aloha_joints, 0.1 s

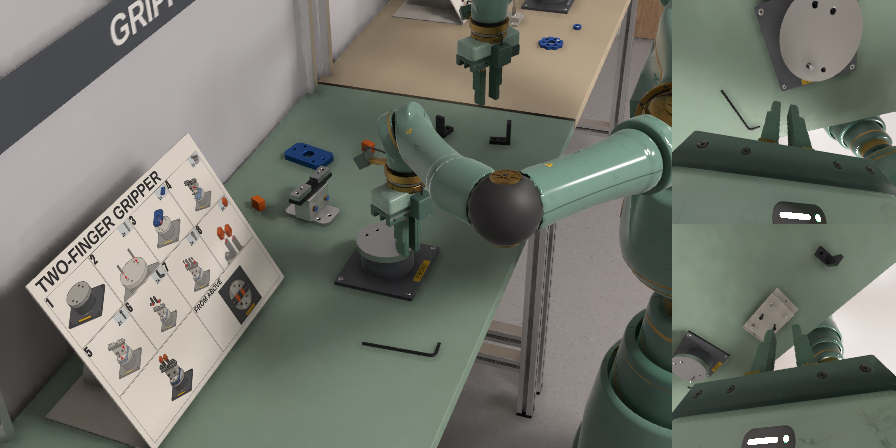R joints 117 28 -103 109 -105 98 -100, 434 -89 1030, 0 -1 -100, -53 -85 1, 24. L joints 109 63 -106 114 121 -98 51, 443 309 961, 0 0 -100, -49 -87 0, 12. Torso joints 308. Base. Camera -18 1509 1923, 36 -73 -58, -91 -40 -6
[1.902, 1.104, -1.856, 1.991, 2.120, -1.716, 0.890, 0.11, 2.048, 0.482, -1.797, 1.900, -1.832, 1.708, -1.743, 0.22, 0.308, 0.000, 0.000, 0.000]

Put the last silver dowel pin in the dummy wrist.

[1.901, 1.107, -1.857, 1.990, 2.121, -1.720, 0.886, 0.11, 1.952, 0.359, -1.811, 1.811, -1.879, 1.633, -1.679, 0.22, 0.308, 0.000, 0.000, 0.000]
